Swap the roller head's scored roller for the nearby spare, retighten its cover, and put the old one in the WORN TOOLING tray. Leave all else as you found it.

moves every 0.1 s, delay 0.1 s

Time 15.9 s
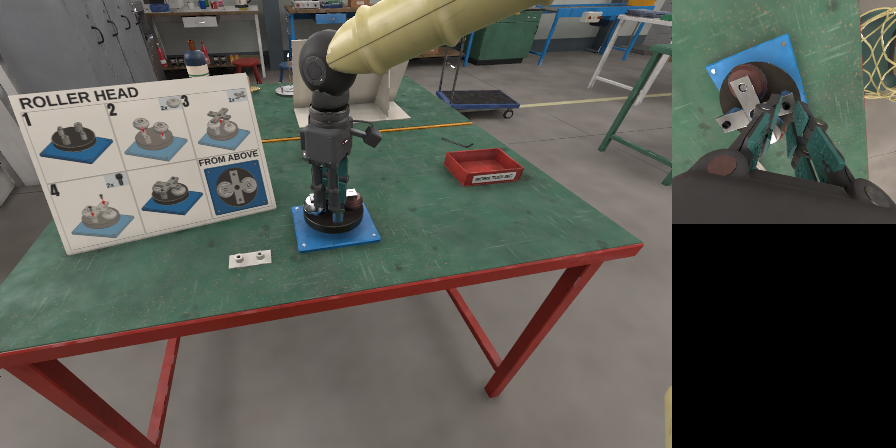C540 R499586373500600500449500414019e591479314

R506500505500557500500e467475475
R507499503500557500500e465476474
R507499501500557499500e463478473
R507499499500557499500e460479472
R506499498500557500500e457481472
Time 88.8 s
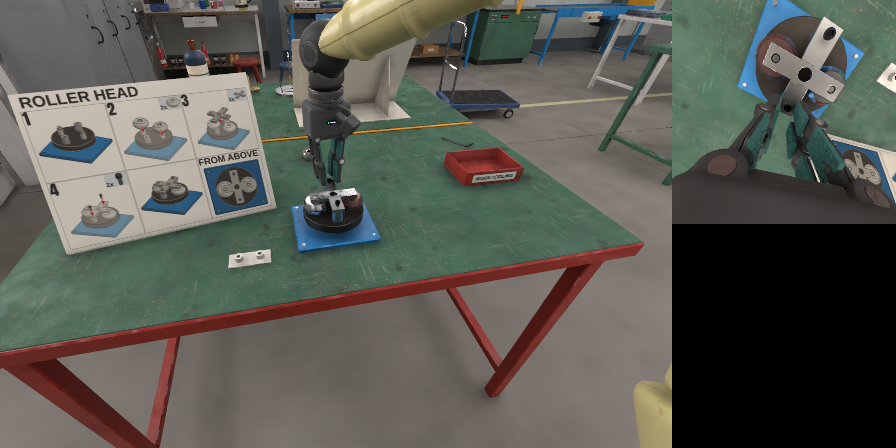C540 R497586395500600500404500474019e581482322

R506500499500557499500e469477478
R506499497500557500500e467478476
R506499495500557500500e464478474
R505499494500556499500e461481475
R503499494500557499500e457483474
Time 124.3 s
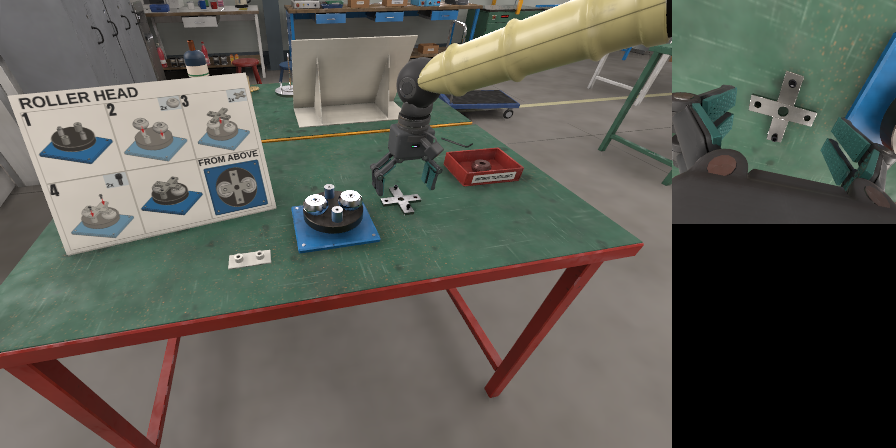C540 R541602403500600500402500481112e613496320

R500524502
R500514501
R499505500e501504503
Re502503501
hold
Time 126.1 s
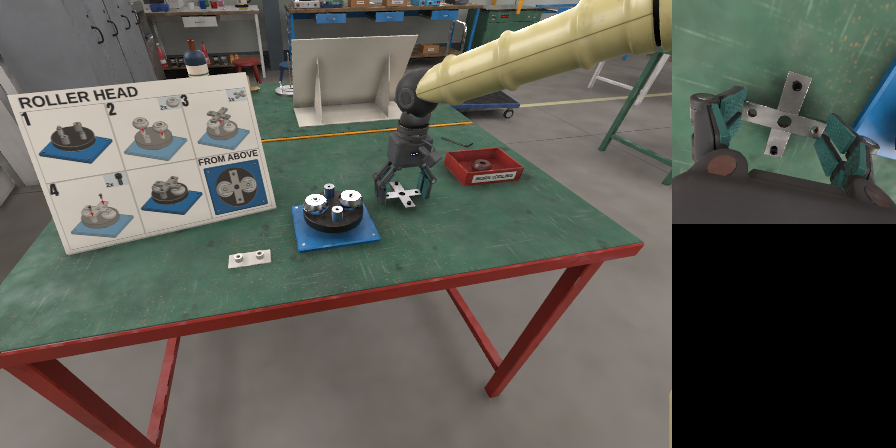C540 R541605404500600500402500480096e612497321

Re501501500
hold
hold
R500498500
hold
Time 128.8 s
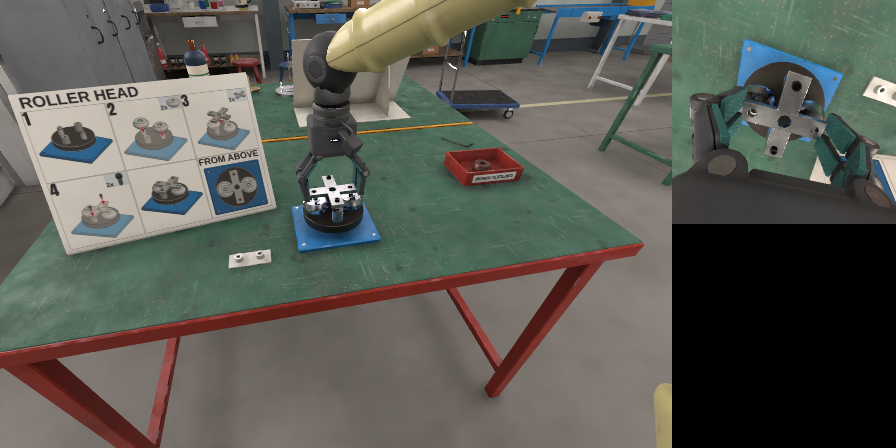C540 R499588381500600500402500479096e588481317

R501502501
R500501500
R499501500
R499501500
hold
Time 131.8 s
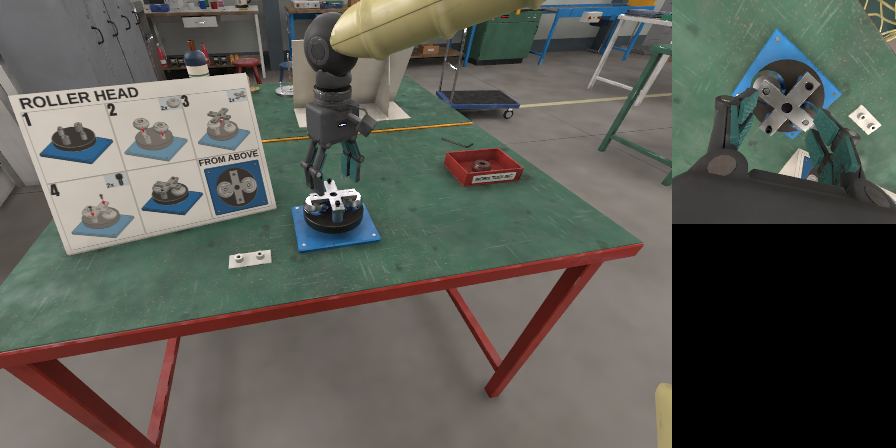C540 R500582383500600500424500435067e596487321

R498500503500446500500e515527519
R498501503500445500490
R499501504500445500500e511525516
R498500504500446500491e510525516
R499500504500447500500e508524514
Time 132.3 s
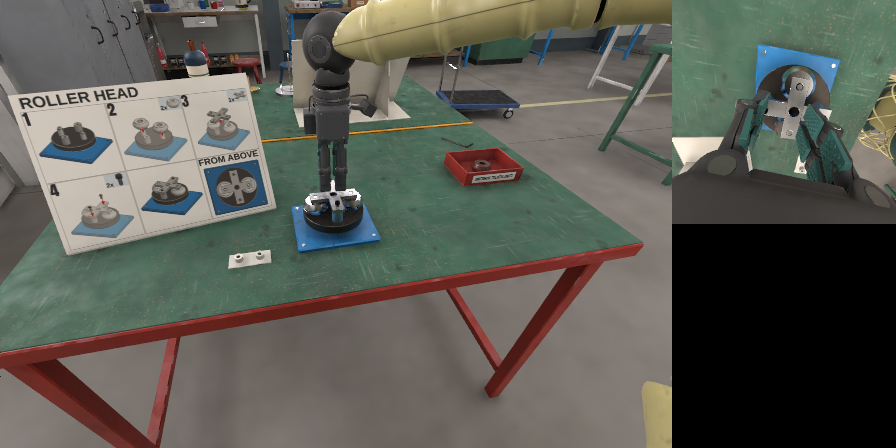C540 R499582385500600500518500402047e604501331

R499501503500448500490e506522513
R498501503500448500500
R498501504500448500490e504519511
R498500503500448500500e504520511
R499500503500449500500
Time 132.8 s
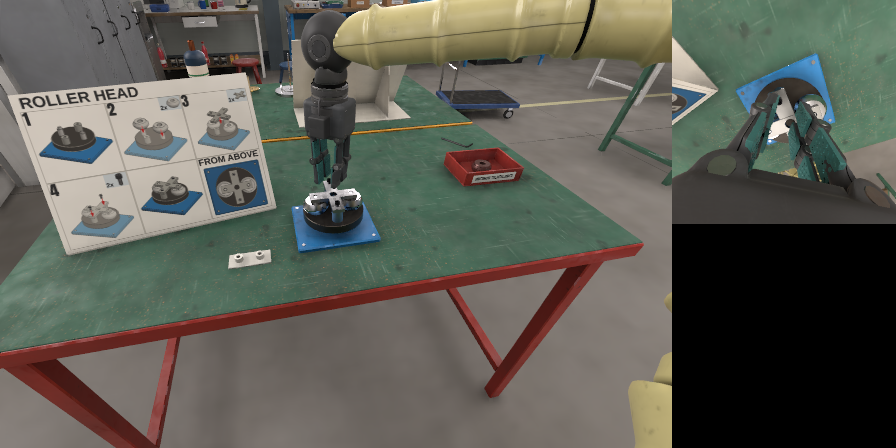C540 R499582388500600500592500462019e607513338

R499499502500464500500
R499500500500485500500e502507503
hold
hold
hold
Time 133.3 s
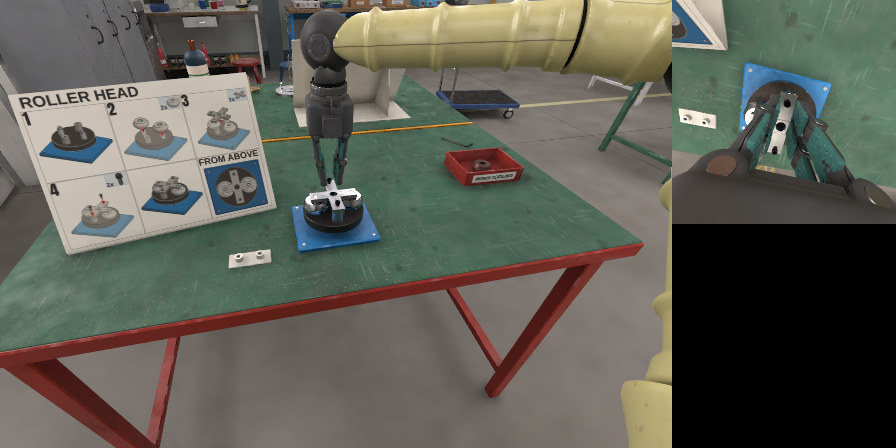C540 R498582388500600500599500514019e608519341

R502501500500484500500
R503504500500470500500
R503506500500477500500e505512504
R501506499
R500506499
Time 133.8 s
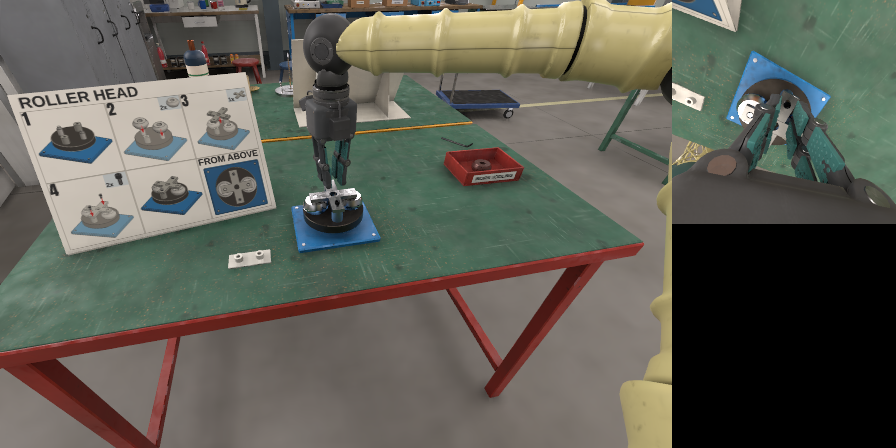C540 R499584388500600500591500541019e610522341

R499504499500500500500
hold
R500500500500500500481
hold
hold
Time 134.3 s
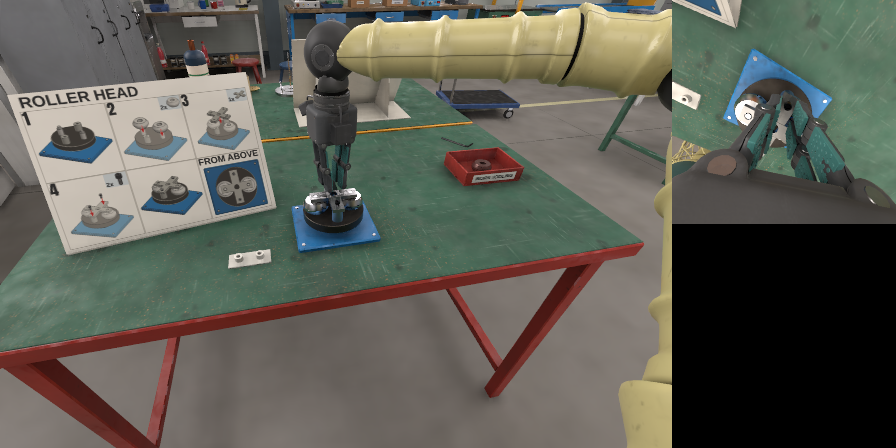C540 R499586388500600500591500542012e610523342

hold
R499500500500504500500
R497500499500522500500
R495501499500541500500e493486496
R493502500500551500500e491484496
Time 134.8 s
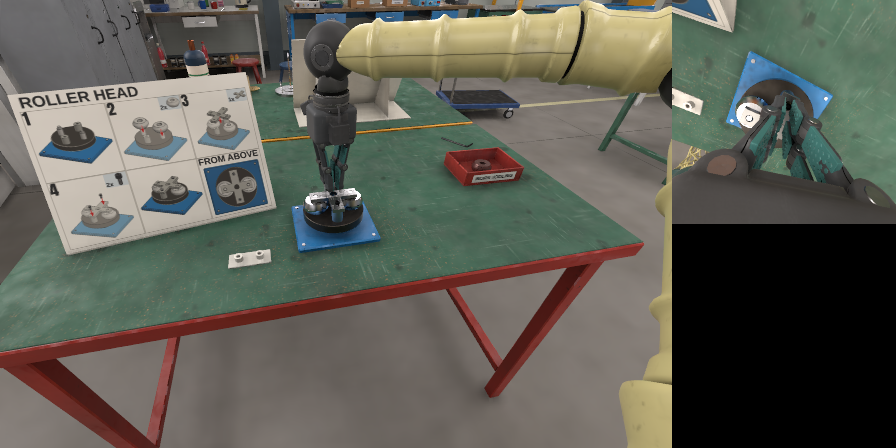C540 R499586388500600500596500529008e609521341

R493502501500552500500e489483495
R494502502500553500500e488482495
R494503504500554500500e487481494
R495503505500555500500e486480493
R496503506500554500500e486481493
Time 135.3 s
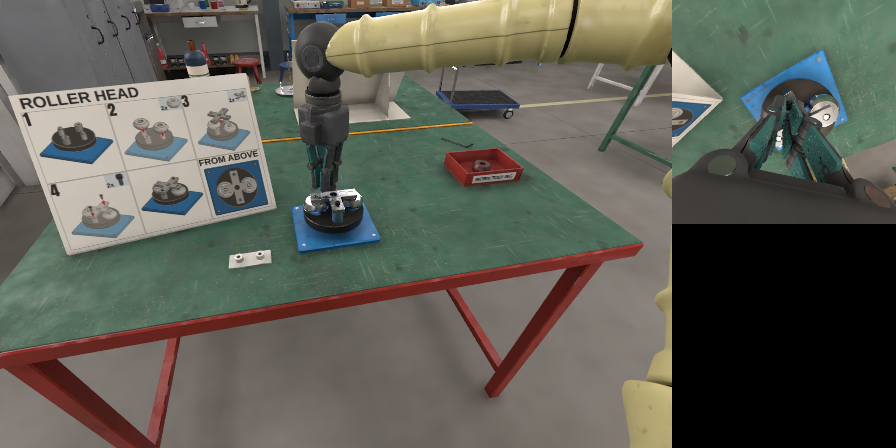C540 R495586389500600500576500436008e603511339

R498503507500555500500e486481492
R499503507500555500500e486480491
R501503507500555500500e485479490
R502503507500554500500e485478489
R504503506500555499500e484479488
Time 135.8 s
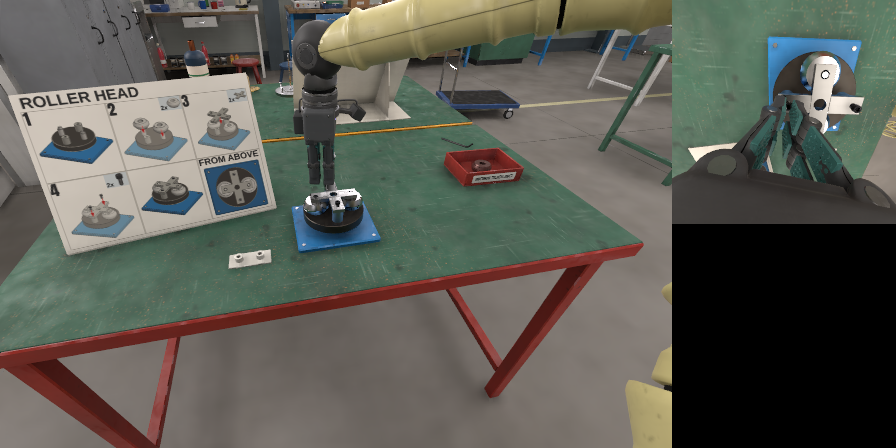C540 R494586392499600500484500401008e595500334

R505503506500555499500e483478486
R506503505500555499500e482477485
R507503503500555499500e481476484
R507503502500555499500e480476482
R508503501500554499500e477476481
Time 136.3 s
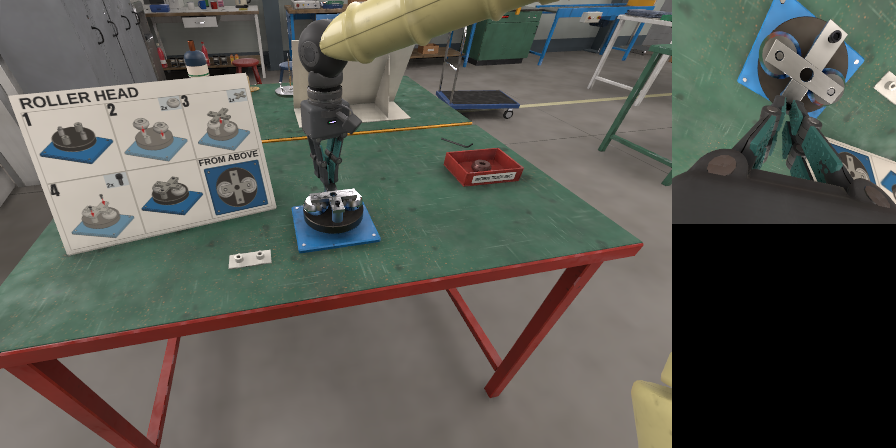C540 R496586395499600500406499465008e587488326

R507503499500554499500e474475479
R507503498500555499500e471475478
R506503497500555499500e468476478
R505502496500555498500e465477477
R504502495500554498500e461478476
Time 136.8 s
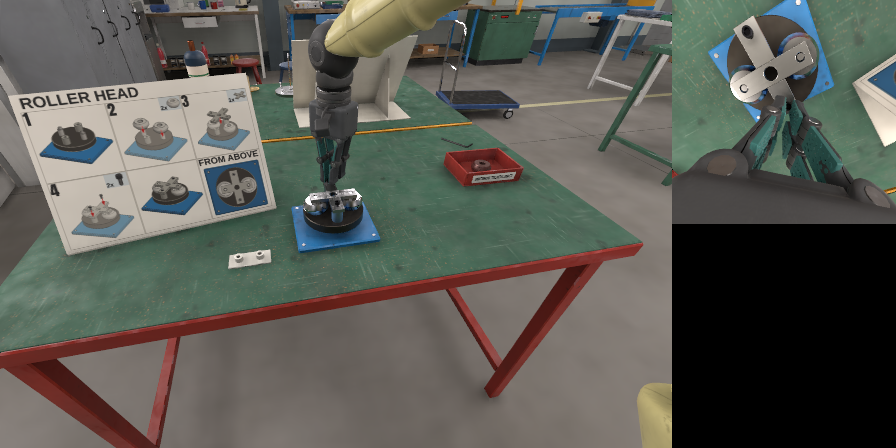C540 R500586395499600500422499563008e573475315

R503502494500552499500e460481476
R502502496500536499500e470488483
R500502499500514499500e485496494
R500502500
hold
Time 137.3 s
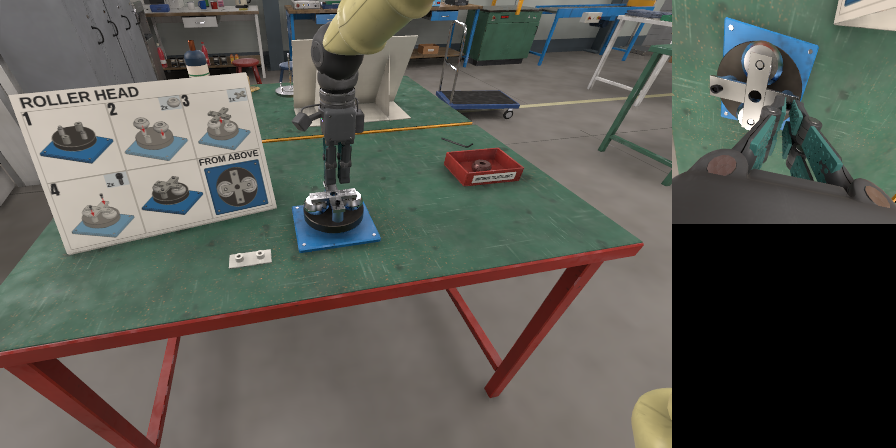C540 R502586393500600500485500599008e559467306

R500502501500500499514
R500502501500500499511
hold
hold
R500500499500498500500
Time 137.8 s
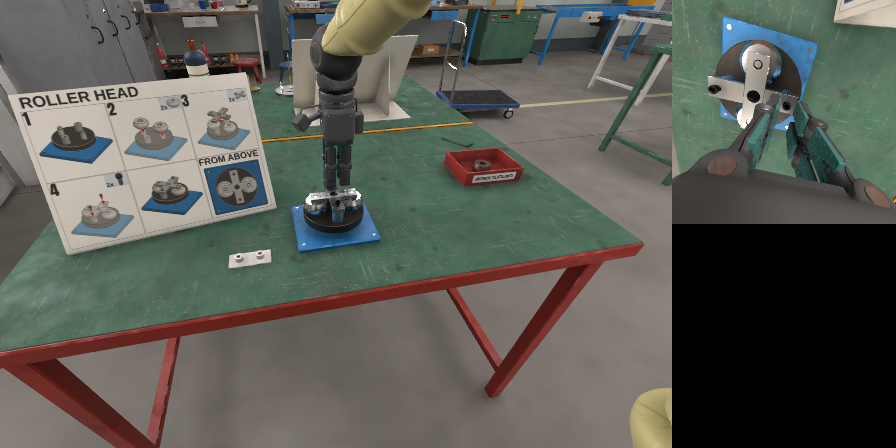C540 R502586393500600500485500599019e558467306

R498500502500480500500
R497500505500457500500e533515520
R497500506500445500500e541521526
R496500505500443501500e538523525
R493499504500444500500e533524524
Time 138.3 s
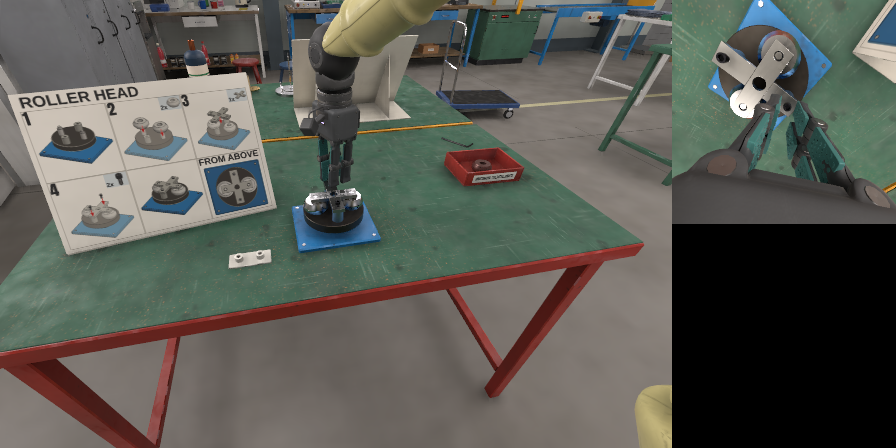C540 R501587394501600500436500577019e569473313

R493500503500443500500e529525524
R493501501499443500500e526525523
R492501499500443500500e523526521
R492500498500442500500e522526519
R494500496500443500500e520525518
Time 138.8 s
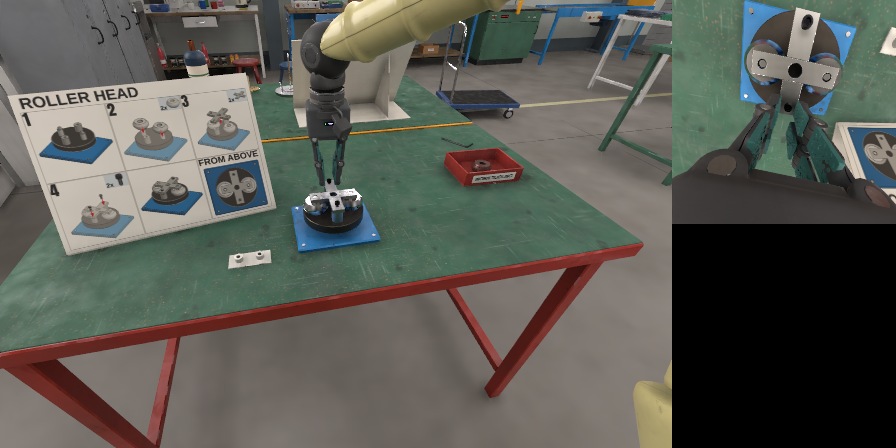C540 R497586395500600500402500479019e585486325

R494500495500443500500e519524517
R494500494500443500500e516523515
R496500493499442500500e516524514
R499500493499443500500e516524513
R500501493500444500500e516522511
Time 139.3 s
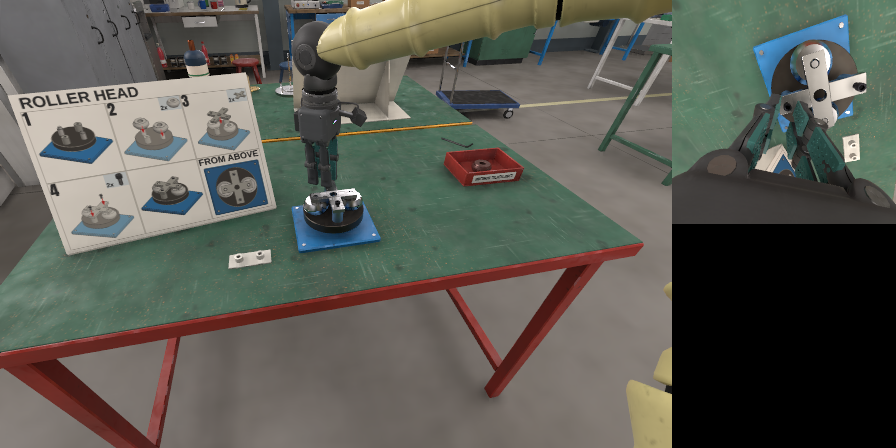C540 R494586393500600500473500404019e595499334

R501501493500445500500e515521509
R502500493500445500500e515521509
R505500494499445500500e515522508
R506500496499446500500e514521507
R505500497500447500500e513520506
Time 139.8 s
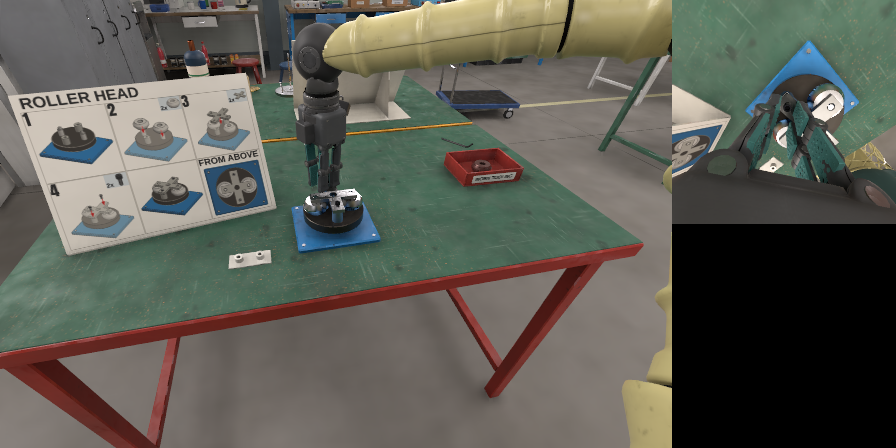C540 R495586389500600500570500429019e603511339

R505500498500448500500e512518506
R506500499500448500500e511519506
R507500500500448500500e510518505
R507500501500448500500e509518505
R505500502500452500500e507516505
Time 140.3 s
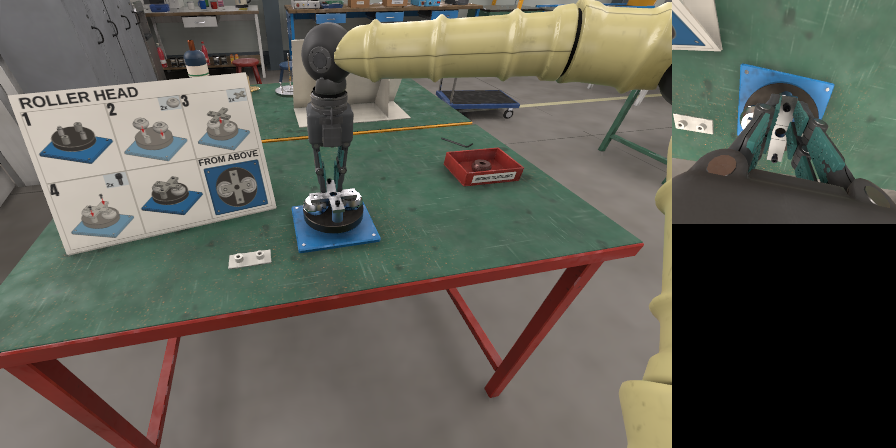C540 R499586388500600500598500521019e610522342

R502500501500470500500e503510503
R501500501500489500500
hold
hold
R499500499500500500481
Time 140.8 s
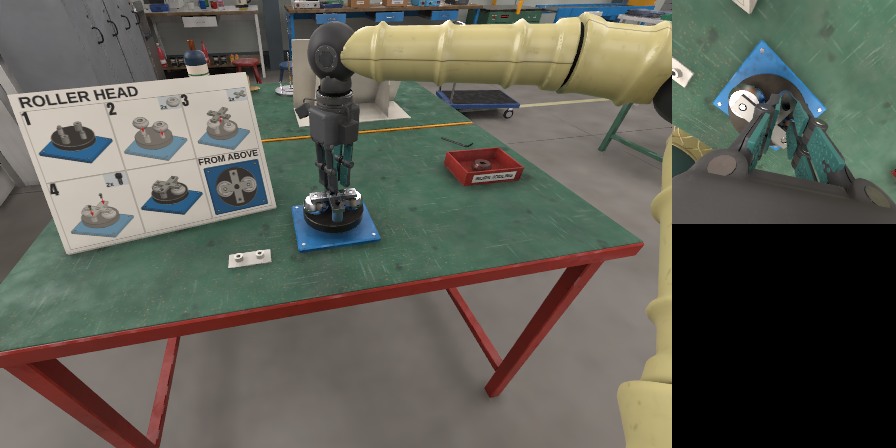C540 R500586389500600500578500563019e612526343

hold
hold
hold
R500499500500504500500
R497499499500523499500
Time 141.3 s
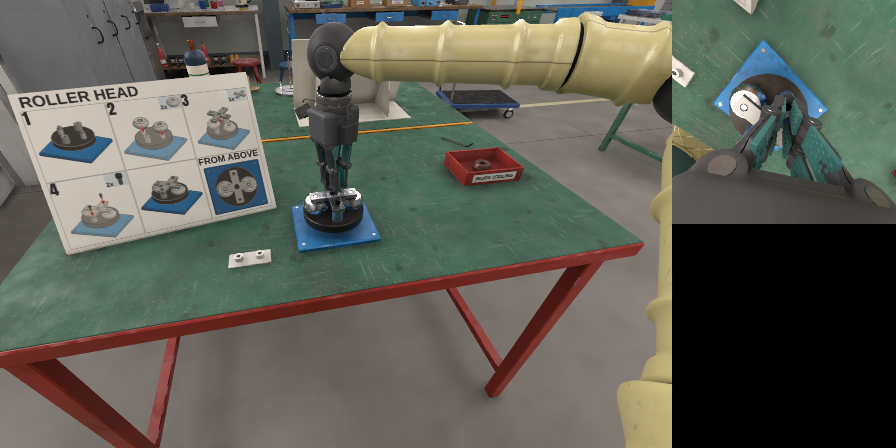C540 R500586389500600500578500563008e612526343

R495499498500542499500e493485497
R493499499500550500500e492484496
R493499500500552500500e491482495
R493499501501553500500e490481494
R493499503501553500500e489480493
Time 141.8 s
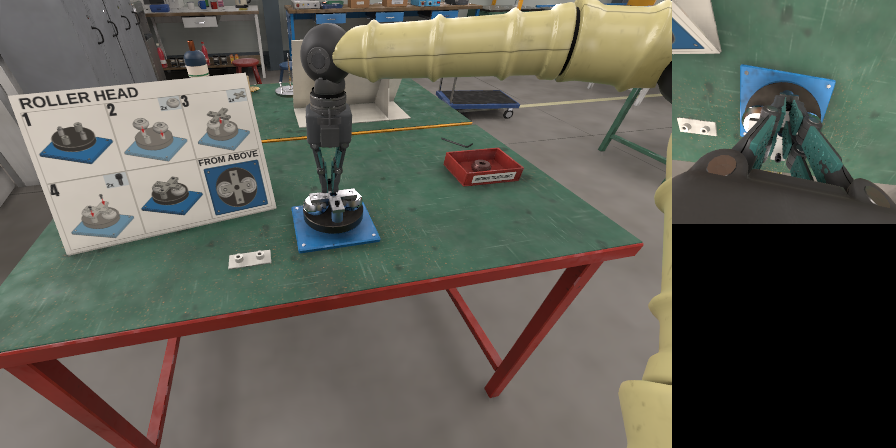C540 R498586388500600499600500496008e608519341

R494499504501553500500e487480493
R495499505501555500500e487480493
R496499506501555500500e486479492
R497499507500555500500e485478491
R498499507500555499500e485478490
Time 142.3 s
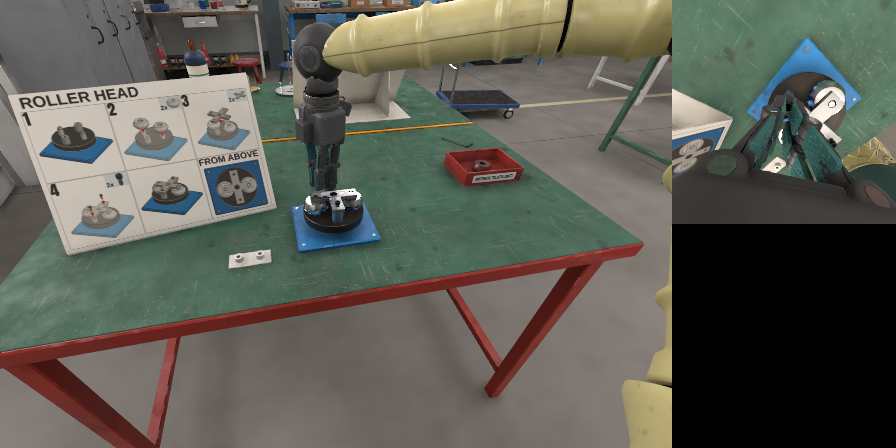C540 R494586390499600500549500413008e601509338

R500499507501556499500e484476489
R502499507501557499500e484475487
R503499507500558499500e483475486
R505499506500558499500e483476485
R506500505500558499500e482475484
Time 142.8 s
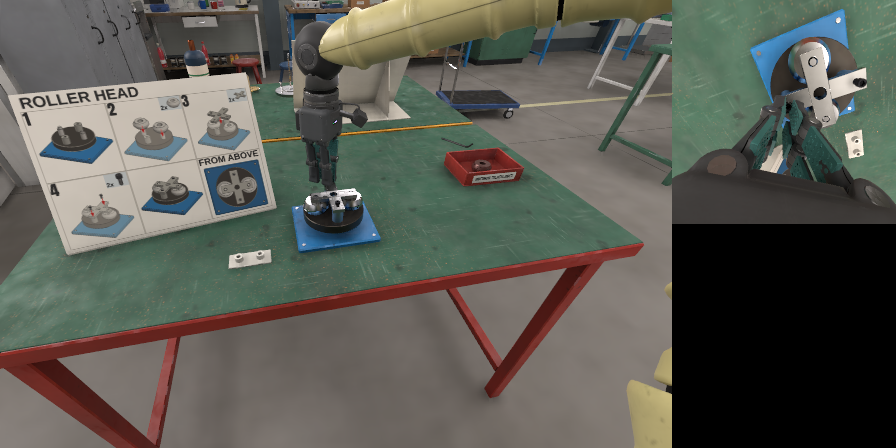C540 R495586394499600499448499415008e593497332

R507500503500557499500e480474483
R507500501500557498500e478474481
R507500500500557498500e475474479
R507500498500557499500e473473478
R507499496500557499500e471473477
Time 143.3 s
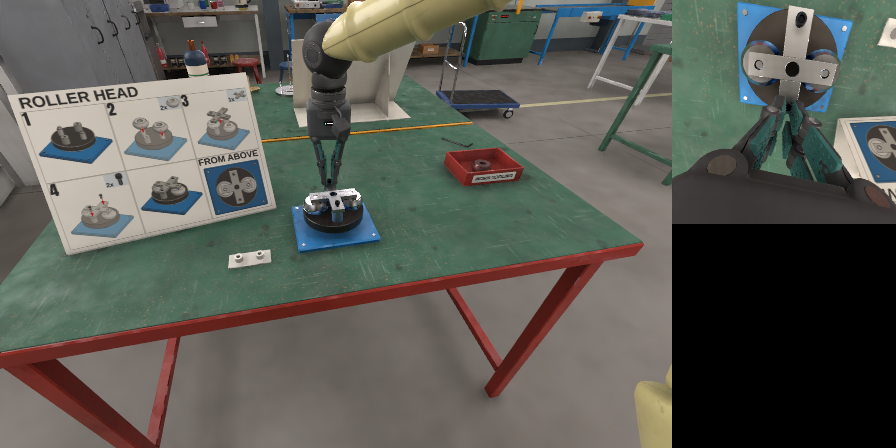C540 R498586396499600500400499507008e583483323

R506499495499557499500e468474476
R505499493499558499500e463476475
R503499493499557499500e460477474
R502499493500550499500e462482477
R501499496500528499500
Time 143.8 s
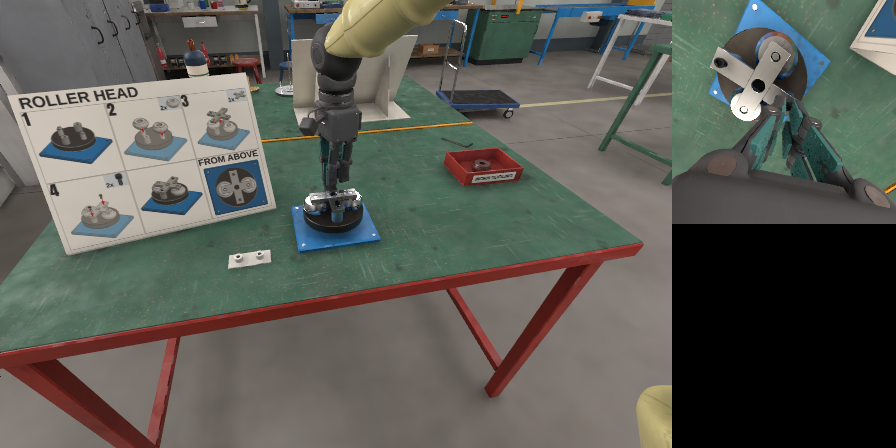C540 R501587393499600500461500592008e565470310

R500499498500509499500
hold
hold
R500499500499499500514
R500499500499499500511
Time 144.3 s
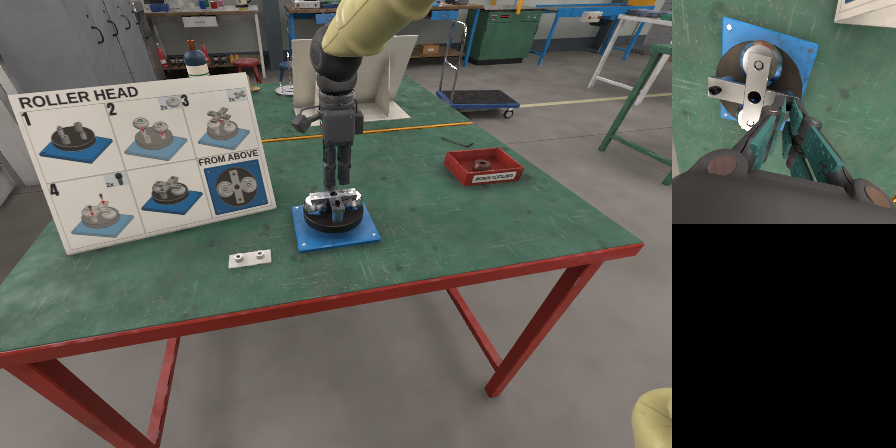C540 R502586392500600501486500599008e559467306

hold
R499500499
R499500500500493500500
R498500503500471500500
R498500506500451500500e536518523
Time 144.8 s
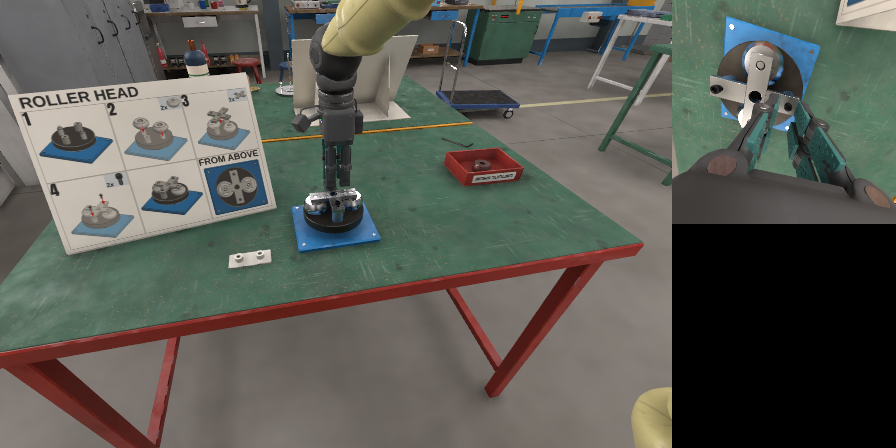C540 R501586392500600500481500598019e560468307

R497501507500444500500e541523527
R495501506500443501500e536525526
R493499504500443500500e531525524
R493499502500443500500e528525523
R493500500500443500500e525525521
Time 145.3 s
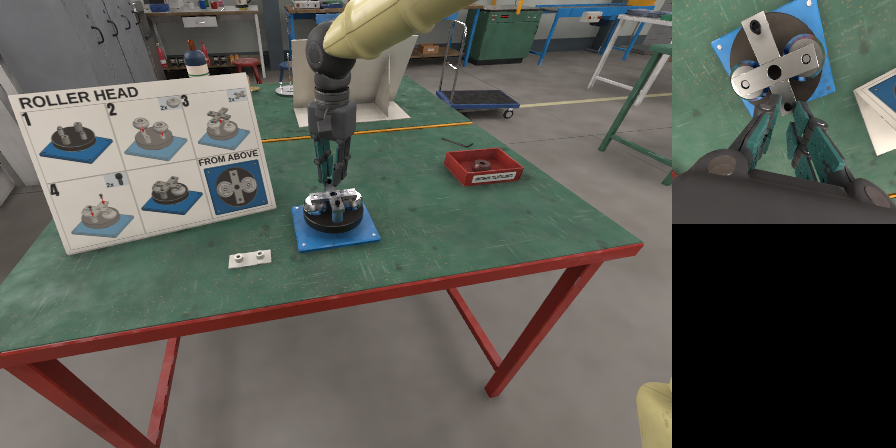C540 R499586395500600500406500535019e579480320

R493501499500443500500e522526519
R492500497500443500500e520526518
R493500496500443500500e518524517
R494500495500443500500e516523516
R495500494499443500500e516524515
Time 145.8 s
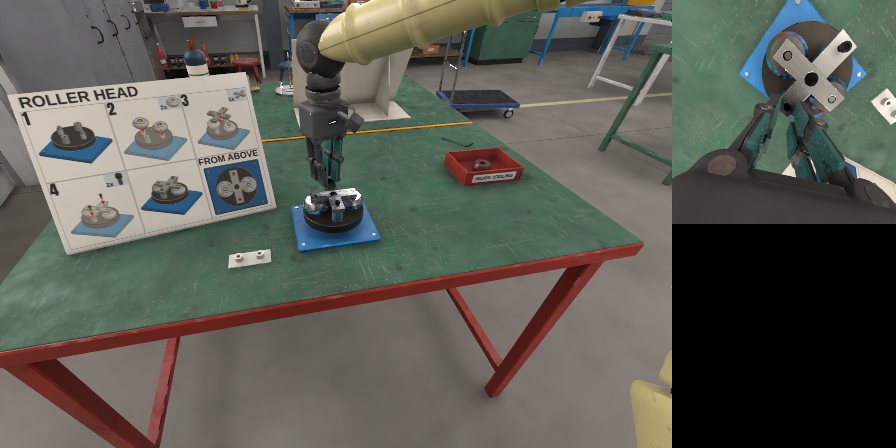C540 R495586394500600501426501433019e591493330

R497501493499443500500e516524513
R499501493500443500500e516522511
R500500492500444500500e515521510
R501499493500445500500e515521509
R503500494500446500500e514521508
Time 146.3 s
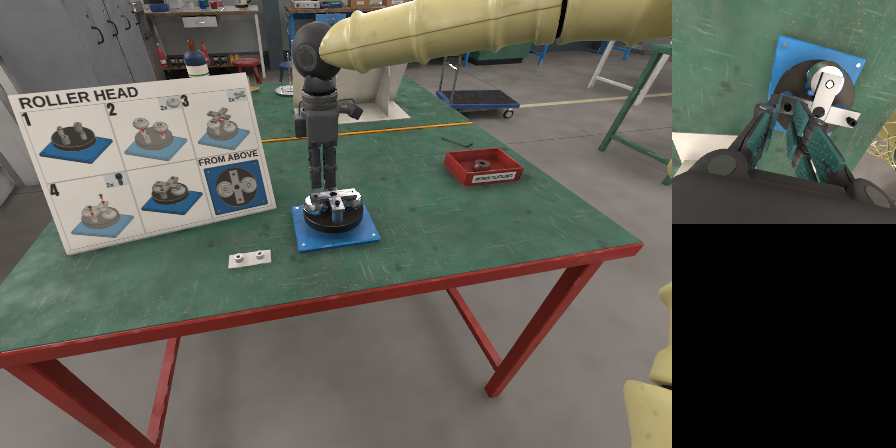C540 R494586391500600500524500403019e599506337

R504500494499446500500e514520507
R505500495499447500500e513520507
R506501497500448500500e512520507
R506501499500448500500e511519506
R506500499500448500500e510518505
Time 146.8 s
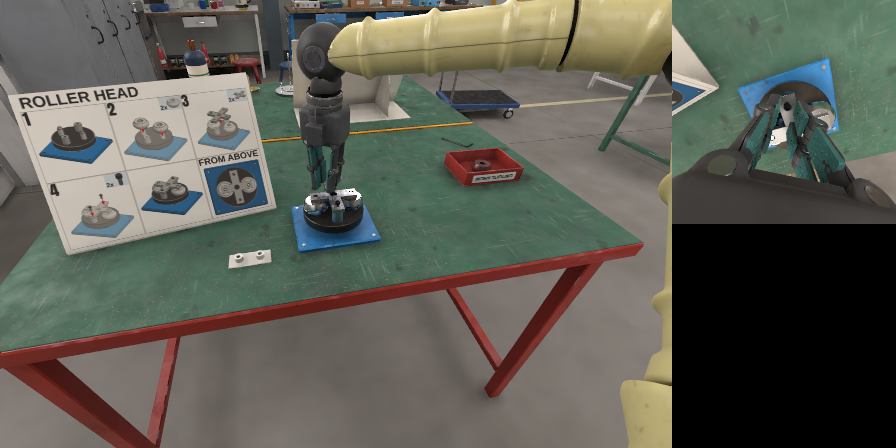C540 R497586388500600500595500470019e607517341

R505500500500448500500e509518505
R506499502500447500500e508517505
R505500503500458500500e505514505
R502500501500479500500
hold
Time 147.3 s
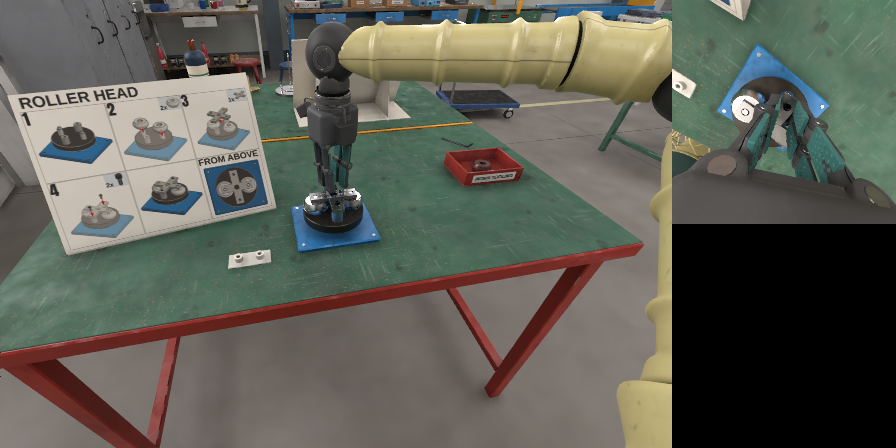C540 R500586389500600500581500559019e611526343

hold
hold
R500499500500500500480
hold
hold
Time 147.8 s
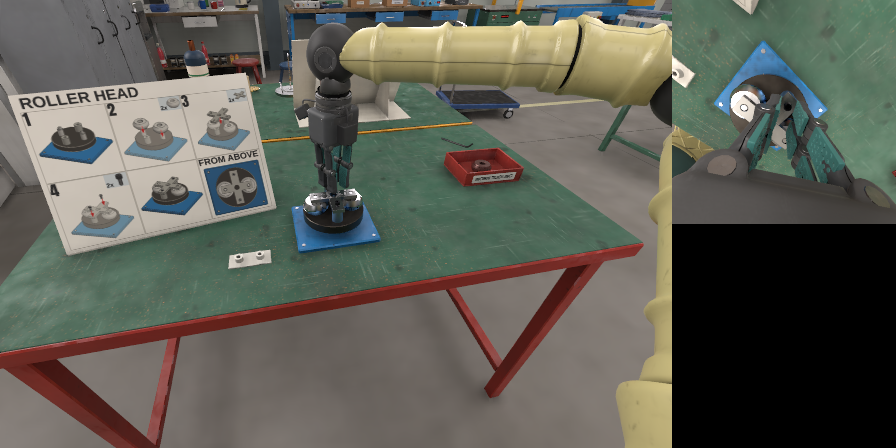C540 R500586389500600500578500563013e612527343

hold
R498500499500510500500
R496500498500531500500e495490497
R494499498500547500500e492485496
R493499499500552500500e490483496
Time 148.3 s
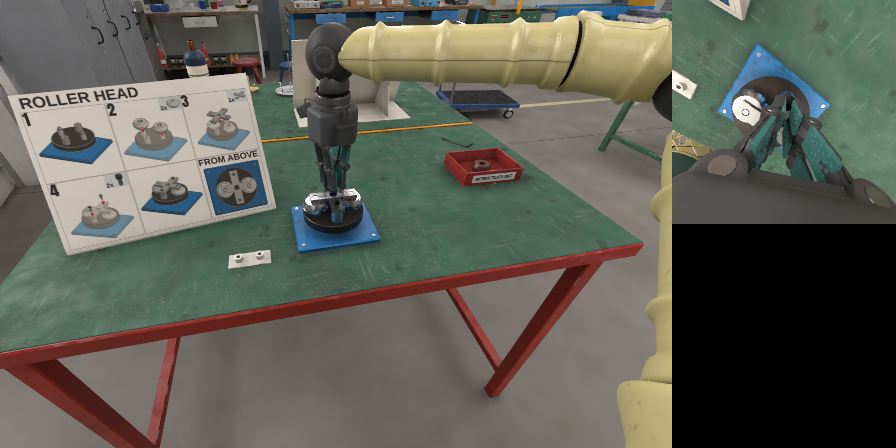C540 R499586388500600500589500545008e611524343

R493499500500552500500e489482495
R493499501500552500500e489481494
R493499503500553500500e488481494
R494499504501553500500e488480494
R495499505501553500500e488480493
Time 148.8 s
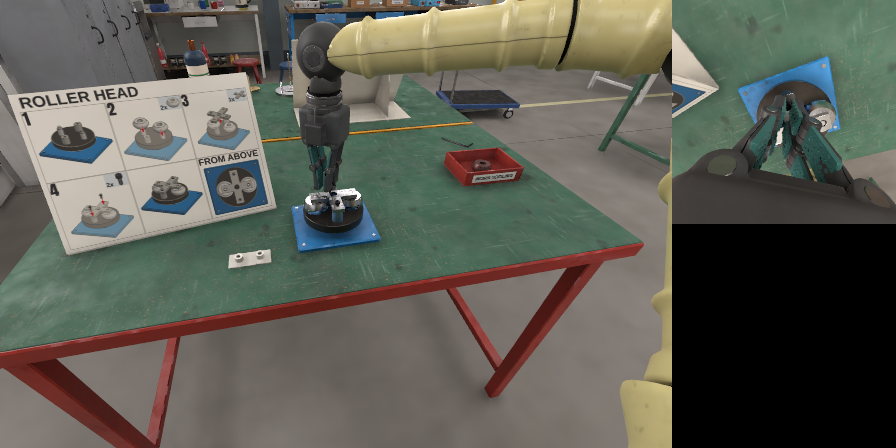C540 R496586389500600499586500450008e605514340

R496499506501554500500e487479492
R497499506500555499500e486479491
R499499506500555499500e485478490
R500499507501557499500e485476488
R501499506501557499500e485476487
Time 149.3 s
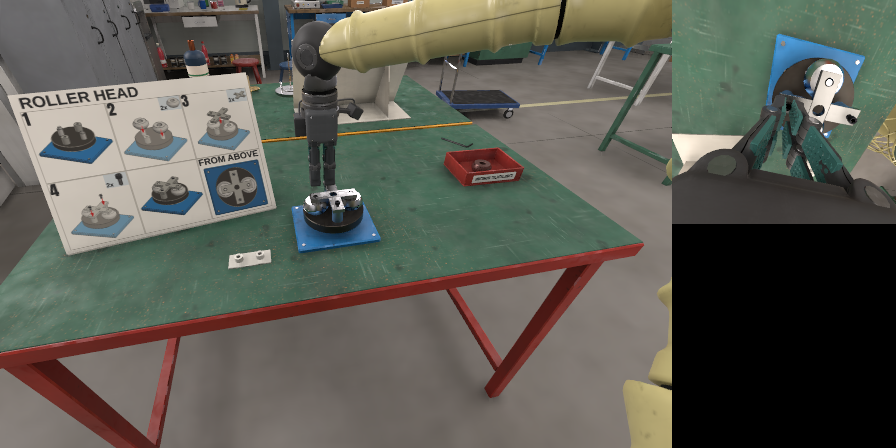C540 R494586392500600499501499400008e598504336

R503499506500557499500e484476486
R504499505500557499500e483476485
R506499504501558499500e482475483
R506499502500558499500e481474482
R507499501500557499500e479474481
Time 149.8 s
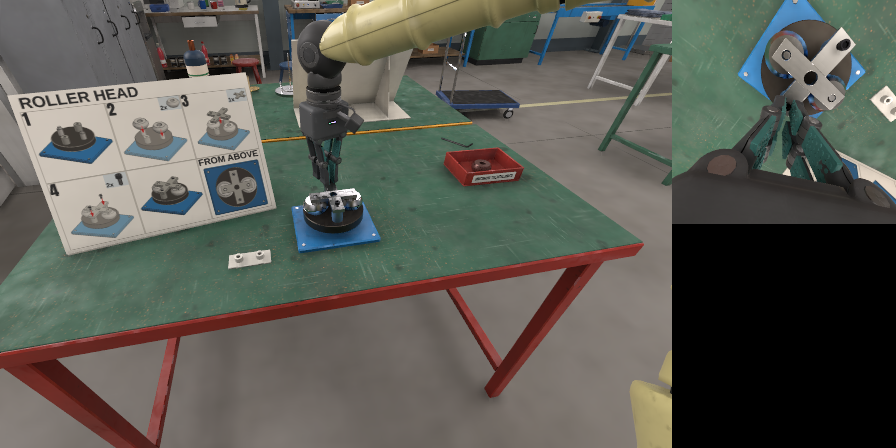C540 R496586395499600500412499453008e589491328

R507499500500557499500e476474479
R507499498500557499500e473474478
R506499497500556499500e470474477
R505500496500557499500e467475476
R504500494500557499500e464476476
